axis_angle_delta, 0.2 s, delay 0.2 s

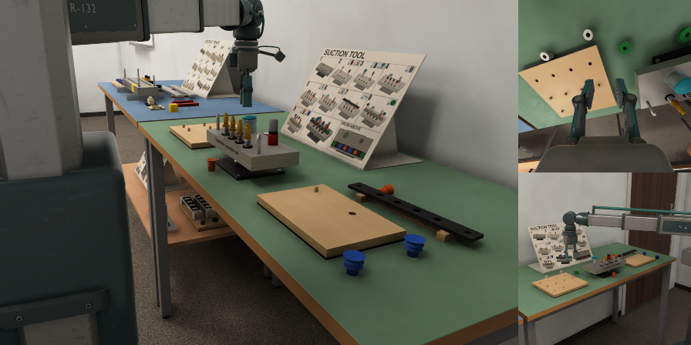R 620 -550 927, -1 0 -100, -98 17 1, 36. Base. Camera -490 -168 1109, 89 -34 -32, -35 -94 2

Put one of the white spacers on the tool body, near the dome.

position: 9.4 -3.9 -3.7; rotation: -0.03 -0.03 1.00 10.4; gripper: 3.7
